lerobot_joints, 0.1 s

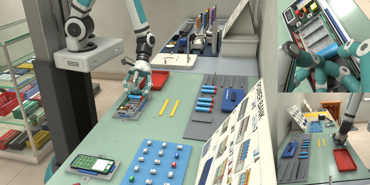R joints -16 23 141 -67 45 -23, 394 -70 801, 10 -64 -76, -15 75 -65, 0, tips 0 -11 136, 35 -1 145, 6 2 134, -6 1 133, -35 -4 146. Torso joints 597. Base. Camera 972 -1015 1343, -46 77 -44, 87 48 -7
{"j1.pos": -16.2, "j2.pos": 23.5, "j3.pos": 141.3, "j4.pos": -66.8, "j5.pos": 44.5, "j6.pos": -23.3, "grip.pos": 0, "thumb_x.pos": 0.0, "thumb_y.pos": -10.9, "thumb_z.pos": 136.0, "index_x.pos": 34.9, "index_y.pos": -0.6, "index_z.pos": 145.2, "middle_x.pos": 6.1, "middle_y.pos": 1.9, "middle_z.pos": 133.6, "ring_x.pos": -5.6, "ring_y.pos": 1.2, "ring_z.pos": 133.2, "little_x.pos": -34.8, "little_y.pos": -3.7, "little_z.pos": 145.6, "t1.pos": 597.3, "forward.pos": 0.0, "left.pos": 0.0, "turn_left.pos": 0.0}

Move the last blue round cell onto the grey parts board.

{"j1.pos": -19.2, "j2.pos": 26.8, "j3.pos": 140.2, "j4.pos": -68.5, "j5.pos": 49.5, "j6.pos": -18.3, "grip.pos": 0, "thumb_x.pos": 0.0, "thumb_y.pos": -9.9, "thumb_z.pos": 135.4, "index_x.pos": -4.3, "index_y.pos": 1.0, "index_z.pos": 123.0, "middle_x.pos": 0.0, "middle_y.pos": 0.3, "middle_z.pos": 130.2, "ring_x.pos": 0.1, "ring_y.pos": -0.2, "ring_z.pos": 130.0, "little_x.pos": 3.9, "little_y.pos": -0.3, "little_z.pos": 123.0, "t1.pos": 597.3, "forward.pos": -0.1, "left.pos": 0.0, "turn_left.pos": 0.0}
